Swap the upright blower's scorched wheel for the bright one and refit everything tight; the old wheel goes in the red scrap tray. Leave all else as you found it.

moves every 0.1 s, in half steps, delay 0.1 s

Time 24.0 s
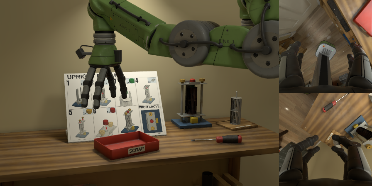C510 R605533610506599509416500554035t518474647i518525647m482525647r482475647e618497537 L473546488501600500542500591126t518574647i518426647m482426647r482574647e527506442

B549481521
B551480521
B550480521
B548482520
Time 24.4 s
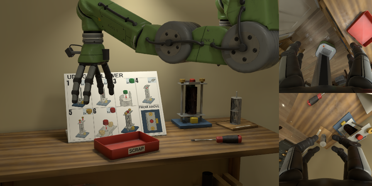C510 R590533629505599509413500549035t518474647i518525647m482525647r482475647e608497554 L464545500501600500537500593126t518574647i518426647m482426647r482574647e522506455

B545483518
B541484516
B535486515
B528488513
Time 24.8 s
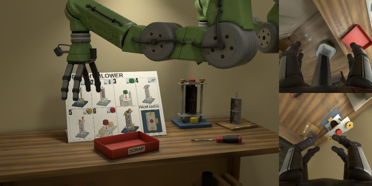C510 R572534649505599509410500544035t518474647i518525647m482525647r482475647e594497574 L453546513501600500532500595126t518574647i518426647m482426647r482574647e514506470

B521491509
B514495505
B506498502
hold
